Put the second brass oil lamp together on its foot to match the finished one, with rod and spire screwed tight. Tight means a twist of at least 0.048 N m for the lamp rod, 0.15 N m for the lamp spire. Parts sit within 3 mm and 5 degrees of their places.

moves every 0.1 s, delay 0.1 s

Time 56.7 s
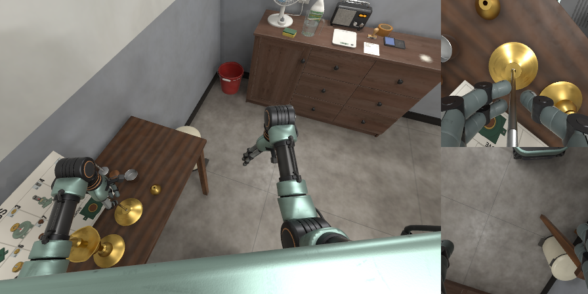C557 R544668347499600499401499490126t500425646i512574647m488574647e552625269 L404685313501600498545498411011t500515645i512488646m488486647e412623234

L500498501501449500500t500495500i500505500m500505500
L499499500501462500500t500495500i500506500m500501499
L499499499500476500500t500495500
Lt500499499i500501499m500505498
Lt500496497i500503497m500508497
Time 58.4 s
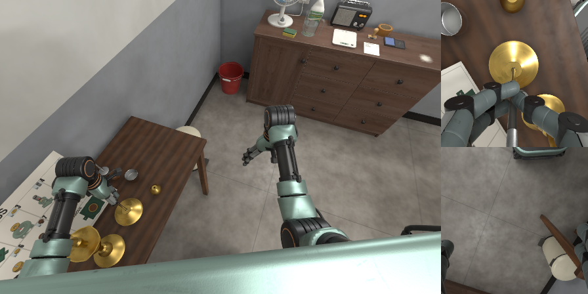C557 R544668347499600499401499490126t500425646i512574647m488574647e552625269 L404685314501600499561498420000t500506644i512497645m488490647e412623235

L502499497500547499500t500492496i500505498m500510496
L501498496500547499500t500493497i500503499m500509497
L500498496500547500500t500495498i500502499m500507497
L499499496500547500500t500494497i500503498m500508497
L498499497500545500500t500492496i500505498m500509496
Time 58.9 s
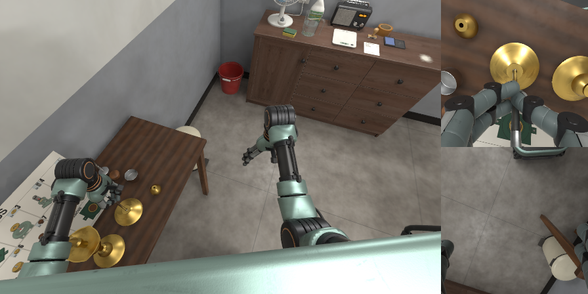C557 R544668347499600499401499490126t500425646i512574647m488574647e552625269 L404685313500600498482498402000t500505644i512497645m488492647e412623233

L497499497500546500500t500491495m500509496
L497499498500547500500i500506497m500509496
L496499498500546500500
L496499499501545500500t500492496
L495499500501546500500
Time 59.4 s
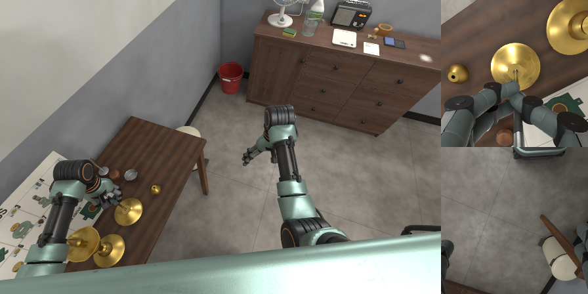C557 R544668348499600499401499490126t500425646i512574647m488574647e551625269 L404685312499600498416498446000t500503643i512497645m488494646e411623233

L495499501500547501500
L496499502500547501500
L497499503500546500500
L497499504500547500500
L497499504501546500500
